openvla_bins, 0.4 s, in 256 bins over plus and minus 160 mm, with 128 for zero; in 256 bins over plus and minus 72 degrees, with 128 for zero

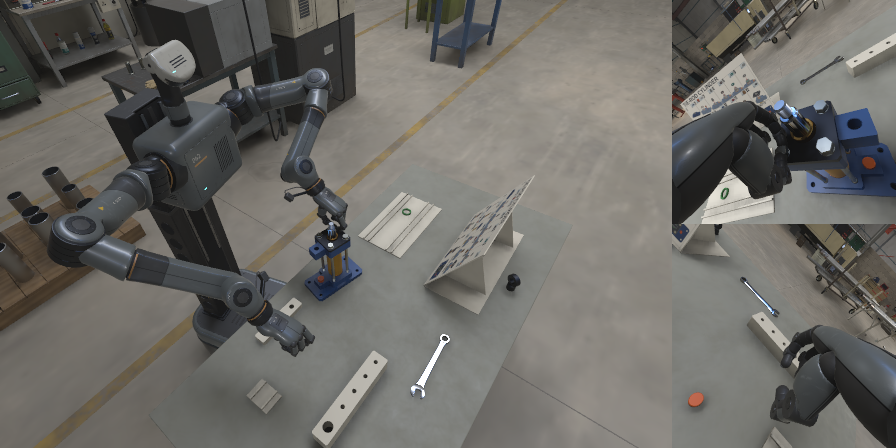R -111 312 978, 5 71 70, 92 24 -31, 14, tips 17 26 108, 26 67 109, 6 44 75, -13 41 67. L -5 13 1207, 8 74 67, -90 -24 37, 0, tips 16 -38 105, 25 -57 107, 6 -45 63, -14 -43 56. Base. Camera 1839, -6 -71 -70

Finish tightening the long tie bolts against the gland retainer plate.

128 128 128 128 128 128 36 128 128 128 128 128 128 128 128 128 128 128 128 131 127 130 131 133 132 0 128 128 128 128 128 128 128 128 128 128 128 128 128 128 128
